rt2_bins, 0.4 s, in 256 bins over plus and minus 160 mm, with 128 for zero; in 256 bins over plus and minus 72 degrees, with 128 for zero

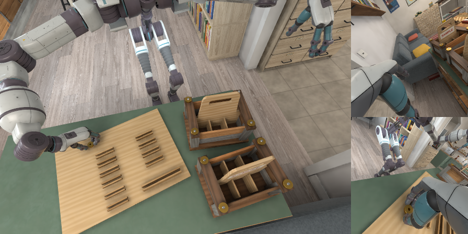R 643 -506 770, 0 -1 -100, -38 93 -1, 25, tips 21 33 154, 34 78 155, 9 79 155. L 679 499 1046, 0 1 -100, -100 -1 0, 119, tips 21 14 152, 30 -130 154, 6 -130 154. Camera 1088 -155 1523, -49 11 -86, 34 94 -7

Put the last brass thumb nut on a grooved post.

0 128 128 129 128 128 128 239 128 137 126 127 123 126 127 124 126 128 128 128 128 128 128 0 128 128 128 128 128 128 128 128 128
